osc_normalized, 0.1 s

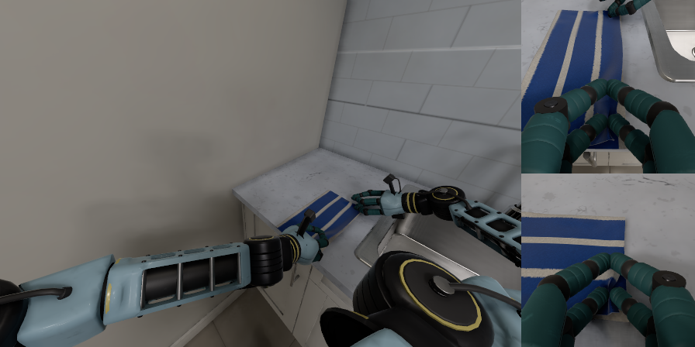R 244 -624 30, 84 5 -54, 5 -100 -1, 0, tips 19 -4 132, 19 8 133, -19 9 133, -19 -7 133. L 247 -365 53, 0 -86 -51, -100 0 0, 0, tips 19 4 132, 19 -6 134, -19 -8 133, -19 7 133. Camera 119 -61 453, 64 -54 -55, -65 -76 0

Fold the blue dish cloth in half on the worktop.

[0.018, 0.002, 0.043, 0.000, 0.000, 0.000, 1.00, 0.000, -0.004, 0.006, 0.000, 0.000, 0.000, 0.000, 0.000, 0.000, 0.000, 0.000, 0.000, 0.000, 0.000, 0.000, 0.000, 0.000, 0.000, 1.00, 0.000, 0.000, 0.000, 0.000, 0.000, 0.000, 0.000, 0.000, 0.000, 0.000, 0.000, 0.000]
